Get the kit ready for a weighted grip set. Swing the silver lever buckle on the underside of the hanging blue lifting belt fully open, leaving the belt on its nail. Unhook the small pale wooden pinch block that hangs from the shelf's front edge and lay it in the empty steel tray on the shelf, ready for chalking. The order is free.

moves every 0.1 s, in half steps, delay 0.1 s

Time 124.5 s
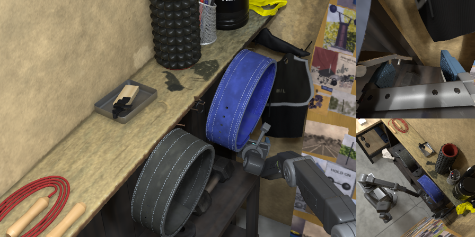C538 R544827632507525597596525487092

R486506477509506502500
R482506472511506501500
R482506470511506501500
R482504472509508502500
R485504473506506500500
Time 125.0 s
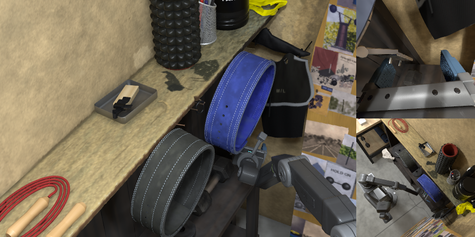C538 R540828626511518598595527484092

R485504473506504500500
R486506471506504500500
R487508466506506500500
R494514454506508500500
R501520440508510498500
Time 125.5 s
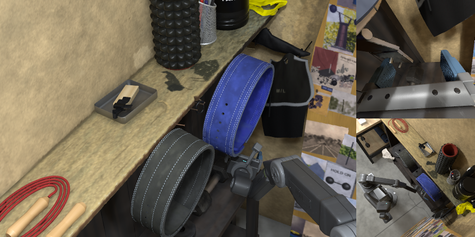C538 R537829618516512598594529481092

R511522431510512497500
R521522429510512497500
R526518440506510498500
R522512457504506499500
R513506478
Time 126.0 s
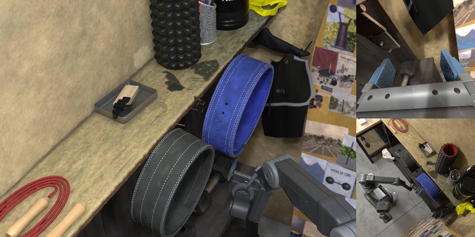C538 R540835601525504597592529474092

hold
hold
hold
hold
hold
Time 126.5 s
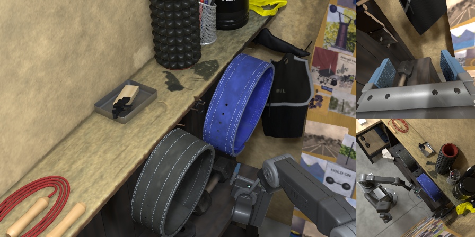C538 R542835598526503596592529474092

hold
hold
hold
hold
hold
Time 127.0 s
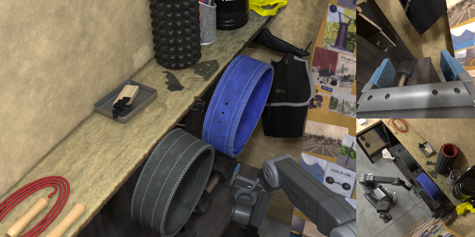C538 R542835598526504596592529474092

hold
hold
hold
hold
hold
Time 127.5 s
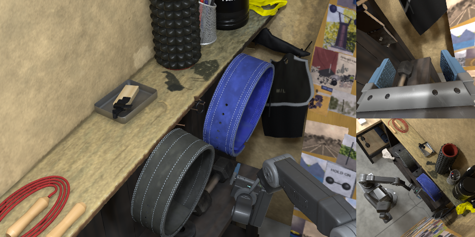C538 R542835598526504596592529474092

done
